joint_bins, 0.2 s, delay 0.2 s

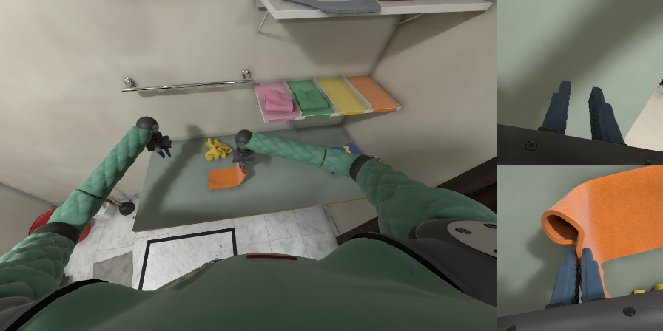R joints 44 33 -71 105 54 -86 63, 658 -53 853, 0 9 -100, -3 100 9, 5. L joints 31 40 -35 93 48 -98 34, 775 355 881, 0 0 -100, -9 100 0, 22. Torso joints 854. Base. Head -9 54. Camera 136 -10 1603, 57 -9 -82, -15 -99 0

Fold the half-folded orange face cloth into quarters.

132 116 123 123 123 115 135 6 128 128 128 128 128 128 128 51 128 128 128 128 128 128
